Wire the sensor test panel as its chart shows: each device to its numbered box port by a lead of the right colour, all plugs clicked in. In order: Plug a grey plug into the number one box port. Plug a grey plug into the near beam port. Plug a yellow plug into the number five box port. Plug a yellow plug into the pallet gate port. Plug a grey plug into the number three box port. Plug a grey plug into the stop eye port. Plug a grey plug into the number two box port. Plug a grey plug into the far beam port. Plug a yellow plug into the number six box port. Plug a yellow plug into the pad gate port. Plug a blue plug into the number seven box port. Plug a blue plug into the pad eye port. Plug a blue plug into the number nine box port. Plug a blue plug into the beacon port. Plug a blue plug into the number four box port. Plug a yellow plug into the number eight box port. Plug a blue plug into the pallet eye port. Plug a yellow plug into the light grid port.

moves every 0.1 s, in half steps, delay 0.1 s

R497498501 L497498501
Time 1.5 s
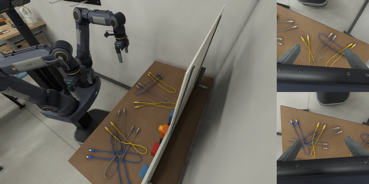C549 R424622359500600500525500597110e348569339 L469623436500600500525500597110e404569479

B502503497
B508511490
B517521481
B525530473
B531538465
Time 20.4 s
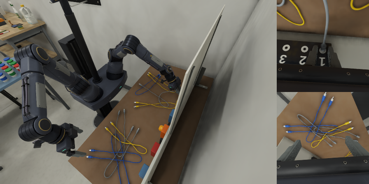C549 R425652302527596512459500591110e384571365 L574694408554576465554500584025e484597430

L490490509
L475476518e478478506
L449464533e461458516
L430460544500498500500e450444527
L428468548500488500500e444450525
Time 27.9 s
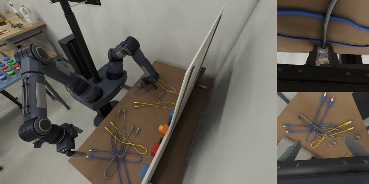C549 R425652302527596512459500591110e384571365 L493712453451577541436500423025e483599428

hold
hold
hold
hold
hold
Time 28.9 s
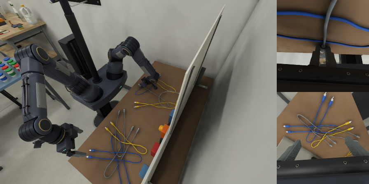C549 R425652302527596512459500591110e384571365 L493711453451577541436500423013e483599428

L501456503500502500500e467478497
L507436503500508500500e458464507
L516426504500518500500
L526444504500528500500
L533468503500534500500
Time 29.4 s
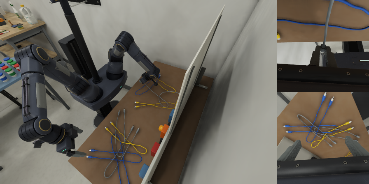C549 R425652302527596512459500591110e384571365 L498696453458577548425500434013e473590430

L538482503502538501500
L537484505500538500500
L535484504500538500500
L538484503500538500500
L538486503500538500500
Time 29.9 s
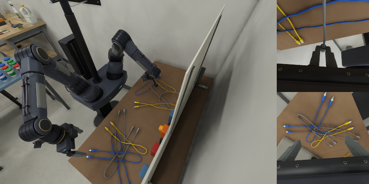C549 R425652302527596512459500591110e384571365 L508692453478577560406500465013e470589430

L539484501501538498500
L539484501501538498500
L539484501500538500500
L537484500500538500500
L539482501500538500500
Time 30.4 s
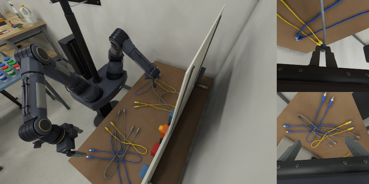C549 R425652302527596512459500591110e384571365 L519687453501577564400500501013e466587431

L539482501500538500500
L537484500498538499500
L538484498498538499500
L538484498500538500500
L538484498501538498500
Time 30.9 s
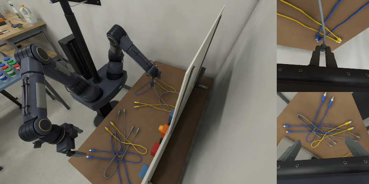C549 R425652302527596512459500591110e384571365 L530683452524577560407500537013e464583434

L538484498501538498500
L536482497500536500500
L536484497500536500500
L538484498500538500500
L536484496500538500500
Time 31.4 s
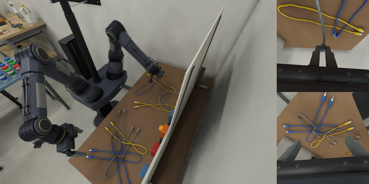C549 R425652302527596512459500591110e384571365 L540679450543577548426500567013e462579440

L536482496498538499500
L535482495498538499500
L536482496500538500500
L534484497501538498500
L535484495499536497500
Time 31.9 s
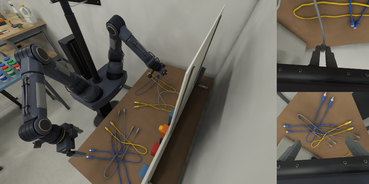C549 R425652302527596512459500591110e384571365 L549675449556576531452500588013e463574448

L535482493500538500500
L535484495500538500500
L533484494498538499500
L531482493498538499500
L533482494500538500500
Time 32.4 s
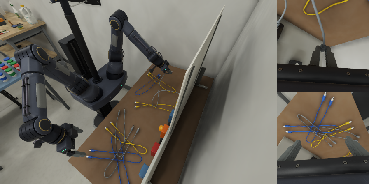C549 R425652302527596512459500591110e384571365 L558670446564576509486500599013e468571460

L533484494500538500500
L531484493500538500500
L529484493500536500500
L531484493498536499500
L530482495498538499500
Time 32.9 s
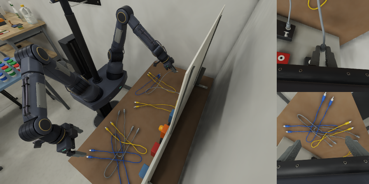C549 R425652302527596512459500591110e384571365 L567666443563576486521500598013e477571479

L528482494500538500500
L532484491500536500500
L538488486500534500500
L543496479500522500500
L548500472500510500500
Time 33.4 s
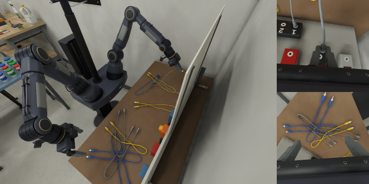C549 R426652302527596512459500591110e384571365 L579663439556577468550500587013e488578495

L542502472
L530500480
L516498492
hold
hold
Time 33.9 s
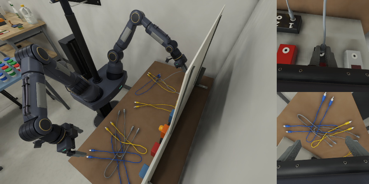C549 R425652302527596512459500591110e384571365 L585664435555577468550500586013e494582492

hold
hold
L504500495498502499500
L510500491498504499500
L513498490
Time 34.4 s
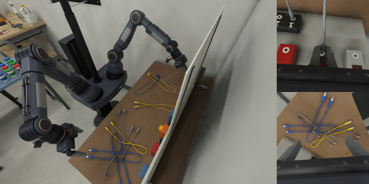C549 R425652302527596512459500591110e384571365 L587664434555576466552501586013e496583492

L512498492501502498500
L512498492
L515498491
L518498488
L521498487
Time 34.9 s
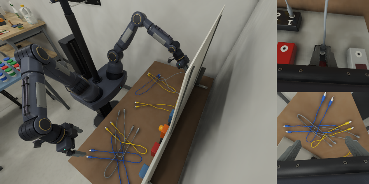C549 R425652302527596512459500591110e384571365 L590664432555577467552500585013e498585490

L517498490
L511498494497500497500
L508498497
L503498499
L497498501
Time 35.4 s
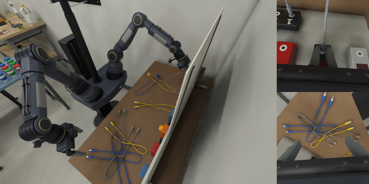C549 R425652302527596512459500591110e384571365 L590664432555577466552500585013e499585490

L495498502
L495498502
hold
hold
hold
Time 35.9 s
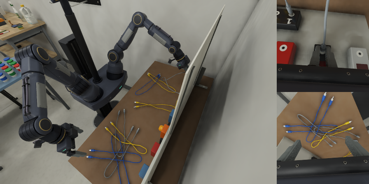C549 R426652302527596512459500591110e384571365 L590664432555576466552500585013e498584490

hold
hold
hold
hold
hold
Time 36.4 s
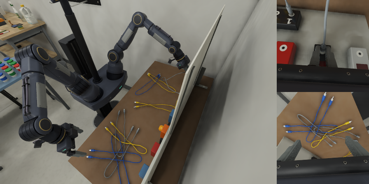C549 R426652302527596512459500591110e384571365 L590664432555576466552500585013e498584491

hold
hold
hold
hold
hold
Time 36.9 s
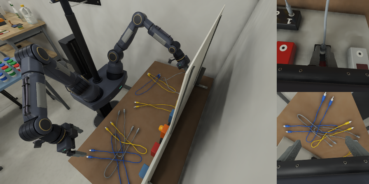C549 R426652302527596512459500591110e384571365 L590664432556576466552500585013e498584491

hold
hold
hold
hold
hold
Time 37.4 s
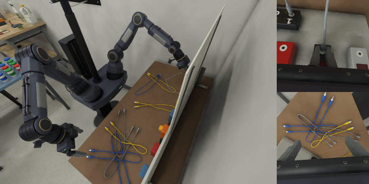C549 R426652302527596512459500591110e384571365 L590664432556576466552500585013e498584491

hold
hold
L495498502500500500512
hold
hold
hold
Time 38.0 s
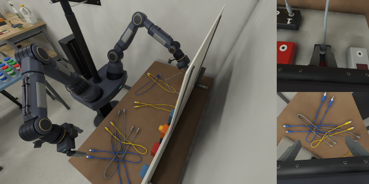C549 R426652302527596512459500591110e384571365 L590664432556576466552500585016e498584490

hold
hold
L498498504
L493484506
L482468512
L457460525
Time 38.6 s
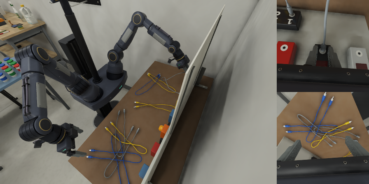C549 R426652302527596512459500591110e384571365 L588661433555576466552500585025e495582492

L435462538500502500500
L423474529500512500500
L421494508500524500500
L433510490499532502500
L445518475499536502500
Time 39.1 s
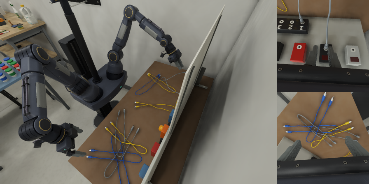C549 R425652302527596512459500591110e384571365 L569656437550576458565500576025e482576503

L450522469500538500500
L450524469500538500500
L451522471500538500500
L451522471500538500500
L449522470500538500500
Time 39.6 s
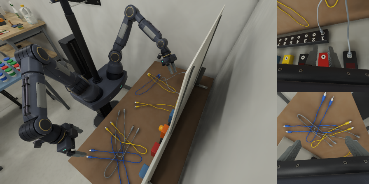C549 R425652302527596512459500591110e384571365 L555662429532576443587500548025e486580509

L449522472502538501500
L449522472500538500500
L449522472500538500500e532530517
L451522473500536500500
L451522473499536502500
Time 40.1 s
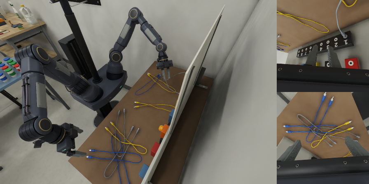C549 R426652302527596512459500591110e384571365 L542669421510576436599499515025e493587513

L448522474500536500500
L450522475500538500500
L450522475500536500500
L450520475500536500500
L450520475500536500500
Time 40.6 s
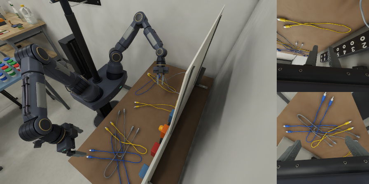C549 R426652302527596512459500591110e384571365 L529675414490576436599499483025e502595512

L452522476500536500500
L449522477500538500500
L451520477500536500500
L451522477500536500500
L451522477501538498500
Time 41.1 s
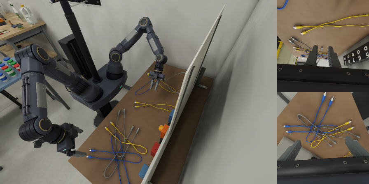C549 R425652302527596512459500591110e384571365 L515682407466577445585499447025e511603506

L451522477501538498500
L453522478500536500500
L452522480500536500500
L452520480500536500500
L452520480500536500500
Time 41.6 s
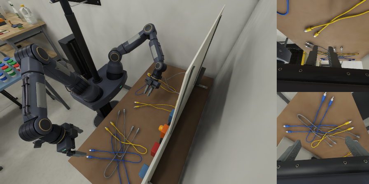C549 R425652302527596512459500591110e384571365 L503687401451577459564499423025e518612494

L453522478500536500500
L454522481501536498500
L454522481501536498500
L456522482500534500500
L461524484500532500500
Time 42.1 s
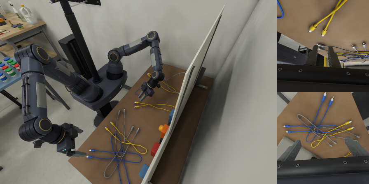C549 R425652302527596512459500591110e384571365 L489695394440577480530499405025e522620479

L472526489500524500500
L483528493500514500500
L494518500
hold
L499498502
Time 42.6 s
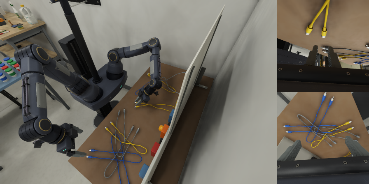C549 R425652302527596512459500591110e384571365 L485700392437577488518500402025e523624472

hold
hold
hold
L499516502
L499534502
L499540502
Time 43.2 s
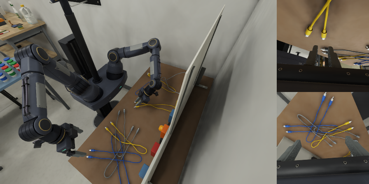C549 R425652302527596512459500591110e384571365 L485704392437577488518500402025e524626471

L501538503499500502500
L501532503
L499522502500500500500
L497512501
L499504502
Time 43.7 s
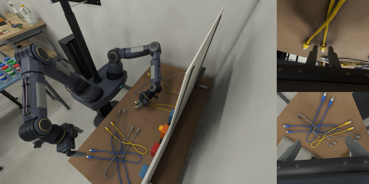C549 R425652302527596512459500591110e384571365 L485712392437577488518500402025e525632470

hold
L499500502500500500475
hold
hold
hold
hold
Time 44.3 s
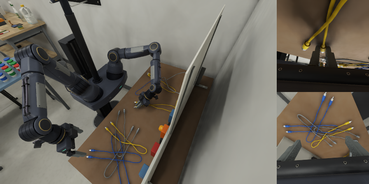C549 R425652302527596512459500591110e384571365 L485712392437577488518500402012e525632469

hold
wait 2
L499480502
L502460501500496500500
L508452497500486500500
L515456491500476500500
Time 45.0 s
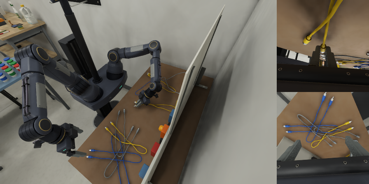C549 R425652302527596512459500591110e384571365 L486704391438577484526500403012e524627472

L520472489500468500500
L522486489500464500500
L522494488500462500500
L522494488498462499500
L524494488498462499500
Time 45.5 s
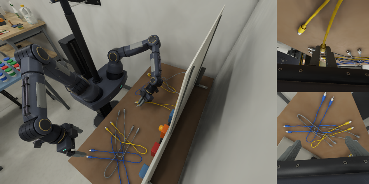C549 R425652302527596512459500591110e384571365 L493701388448577463557500418012e523621479

L524494488500464500500
L524494488500464500500
L524494488498464499500
L524494490500464500500
L526494489500462500500
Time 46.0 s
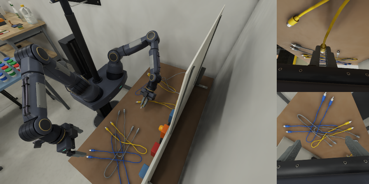C549 R425652302527596512459500591110e384571365 L500700384463577448582500442012e520614482

L526492489500462500500
L525492491500462500500
L525494491499464497500
L525494491499464497500
L527494492500464500500
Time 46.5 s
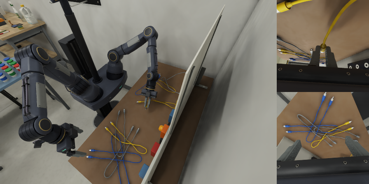C549 R425652302527596512459500591110e384571365 L506698381482577438596499471012e515605479

L527494492500462500500
L527494492500462500500
L525494493500462500500
L525494493500464500500
L526494494501464498500
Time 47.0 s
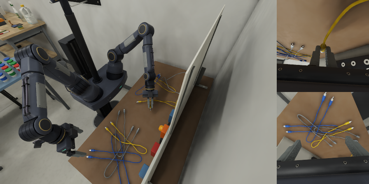C549 R425652302527596512459500591110e384571365 L515697378506576436599500510012e506594468

L528492494501462498500
L526492495500462500500
L526494495500462500500
L526496495500464500500
L526494495501464498500
